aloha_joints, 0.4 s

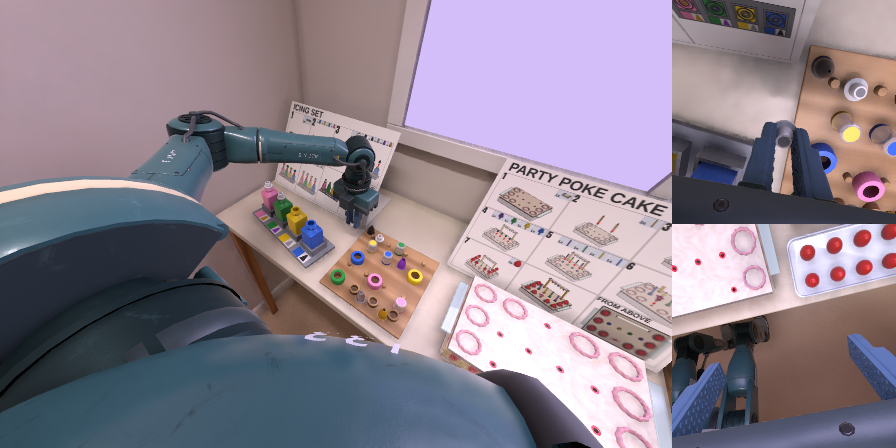R joints 96 87 -70 127 -73 111 -137, 300 -361 293, 0 0 -100, 0 -100 0, 110. L joints 80 55 -93 97 -98 80 -140, 472 285 82, 1 0 -100, -6 -100 0, 15. Torso joints 404. Base. Head 38 46. Camera 93 50 533, 55 43 -72, 62 -79 0
[1.398, 0.956, -1.620, 1.694, -1.702, 1.393, -2.446, 0.14, 1.682, 1.519, -1.221, 2.217, -1.275, 1.930, -2.389, 1.00, 0.404, 0.000, 0.000, 0.000, 0.664, 0.804]

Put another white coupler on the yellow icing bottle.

[1.457, 1.227, -1.567, 1.835, -1.636, 1.477, -2.550, 0.09, 1.682, 1.519, -1.221, 2.217, -1.276, 1.930, -2.389, 1.00, 0.404, 0.000, 0.000, 0.000, 0.662, 0.804]
